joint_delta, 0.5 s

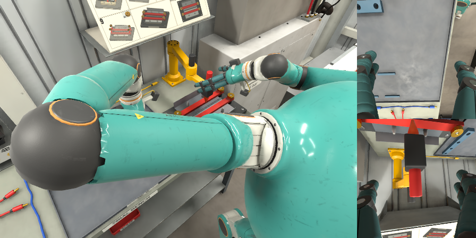R joints 83 16 -52 129 19 -104 -31, 428 129 206, 69 46 -56, -56 83 0, 126, tips 0 -75 146, 12 74 146, -12 74 146. L joints 74 135 -61 135 -67 67 -141, 287 429 161, 1 0 -100, -96 -29 -1, 126, tips 0 75 145, 12 -74 147, -12 -74 146. Torso joints 412. Base. Camera -146 431 683, 64 -20 -74, -29 -96 0

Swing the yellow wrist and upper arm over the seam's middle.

R500500500500500500500500t500500500i500500500m500500500 L499498501498500503500500t500500501i500500500m500500500 B431512500
